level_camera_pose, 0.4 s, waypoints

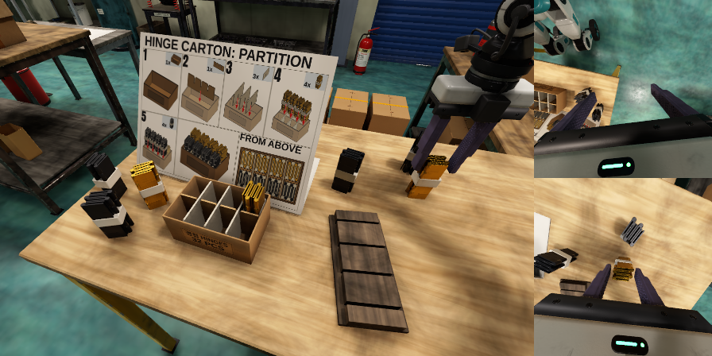R 334 325 364, 0 100 0, 99 0 -13, 55. L -477 159 200, 0 100 0, -100 0 -5, 128. Base. Head -3 45. Camera 415, 0 71 71, 100 0 0
R584581341500600500599500487055 L381540300500600500400500495128 B500500500 E500500

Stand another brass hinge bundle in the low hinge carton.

R584579341500600500599500487034 E501500
